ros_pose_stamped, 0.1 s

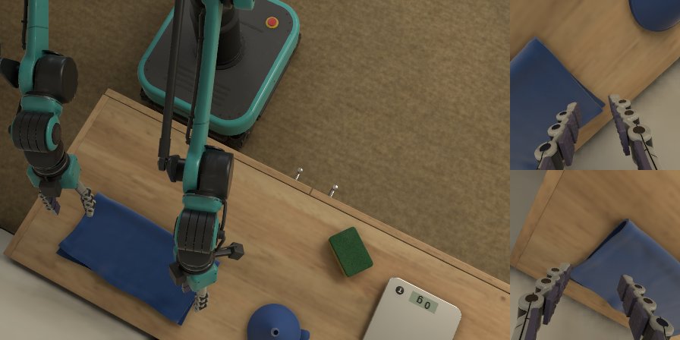R 785 118 92, 31 11 -94, -42 91 -3, 60. L 825 432 81, 38 7 -92, 47 85 25, 36. Camera 809 567 1219, -23 -12 -96, -46 89 0
right_pose: {position: {x: 0.7845, y: 0.1183, z: 0.0918}, orientation: {x: -0.214, y: 0.962, z: 0.022, w: 0.166}}
right_gripper: {position: 0.0599}
left_pose: {position: {x: 0.8249, y: 0.4321, z: 0.0811}, orientation: {x: 0.265, y: 0.944, z: 0.085, w: 0.177}}
left_gripper: {position: 0.0364}

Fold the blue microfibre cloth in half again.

right_pose: {position: {x: 0.7606, y: 0.1156, z: 0.1000}, orientation: {x: -0.132, y: 0.985, z: 0.023, w: 0.109}}
left_pose: {position: {x: 0.8049, y: 0.4414, z: 0.0829}, orientation: {x: 0.175, y: 0.973, z: 0.039, w: 0.147}}
